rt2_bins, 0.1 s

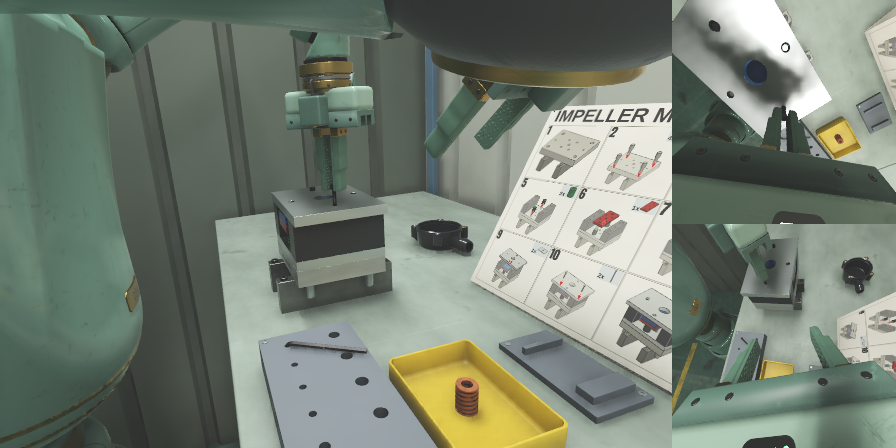R 510 -117 248, -23 67 -71, 95 32 0, 70. L 418 53 190, 0 0 -100, 65 -76 0, 9. Base. Camera 265 -479 287, 26 92 -27, 95 -29 -7

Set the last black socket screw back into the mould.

0 128 128 128 128 128 128 93 128 127 126 128 128 128 255 128 128 128
